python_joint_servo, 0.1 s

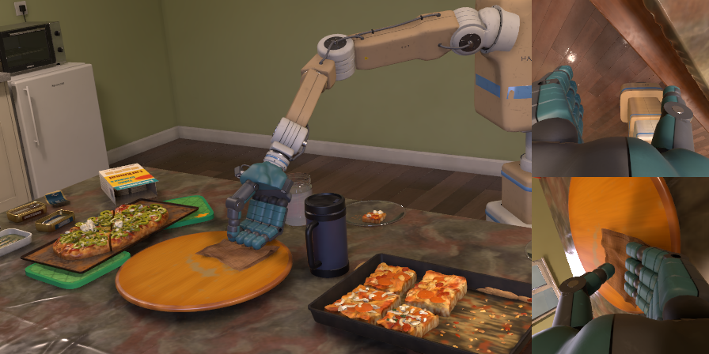R joints -25 84 69 -119 26 48, 344 -927 71, 43 -56 -71, -43 57 -70, 19, tips 0 -24 180, 43 20 183, 14 20 183, -14 20 183, -43 20 183. L joints 54 16 65 18 -116 100, 652 241 94, -2 0 -100, 0 -100 0, 156, tips 0 97 180, 43 -93 183, 14 -93 183, -14 -93 183, -43 -93 183. Torso joints 440. Camera 1952 -1021 728, -95 10 -31, 13 99 -9
right.servo_j([-0.435, 1.472, 1.197, -2.072, 0.449, 0.841])
right.gripper.move(0.019)
right.move_thumb(0.000, -0.024, 0.180)
right.move_index(0.043, 0.020, 0.183)
right.move_middle(0.014, 0.020, 0.183)
right.move_ring(-0.014, 0.020, 0.183)
right.move_little(-0.043, 0.020, 0.183)
left.servo_j([0.947, 0.278, 1.126, 0.320, -2.020, 1.740])
left.gripper.move(0.156)
left.move_thumb(0.000, 0.097, 0.180)
left.move_index(0.043, -0.093, 0.183)
left.move_middle(0.014, -0.093, 0.183)
left.move_ring(-0.014, -0.093, 0.183)
left.move_little(-0.043, -0.093, 0.183)
torso.move(0.440)

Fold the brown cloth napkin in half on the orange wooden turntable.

right.servo_j([-0.426, 1.458, 1.189, -2.073, 0.450, 0.829])
right.gripper.move(0.022)
right.move_thumb(0.000, -0.025, 0.180)
right.move_index(0.043, 0.024, 0.184)
right.move_middle(0.014, 0.023, 0.184)
right.move_ring(-0.014, 0.022, 0.183)
right.move_little(-0.043, 0.022, 0.183)
left.servo_j([0.949, 0.277, 1.124, 0.318, -2.020, 1.740])
